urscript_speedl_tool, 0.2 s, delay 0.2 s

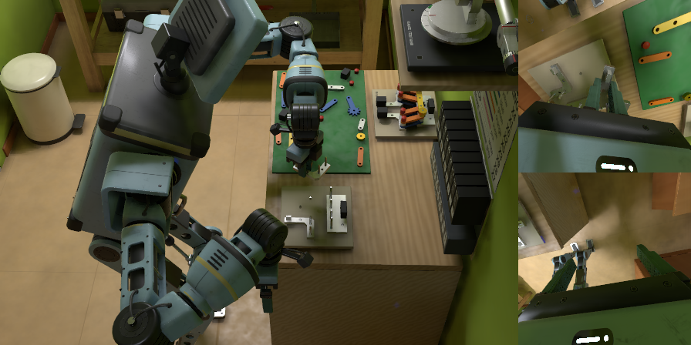R -45 1341 803, 0 100 0, -5 0 -100, 110. L 53 1456 1233, 0 100 0, 59 0 81, 15. Base. Camera 1563, -4 76 64, 100 5 0

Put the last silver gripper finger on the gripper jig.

speedl(in_tool([0.000, 0.000, 0.000, 0.00, 0.00, 0.00]), a=5) # right
rq_move(0) # right
speedl(in_tool([0.011, -0.093, 0.060, 0.03, 0.02, -0.82]), a=5) # left
rq_move(255) # left
set_base([0.000, 0.000, 0.00])
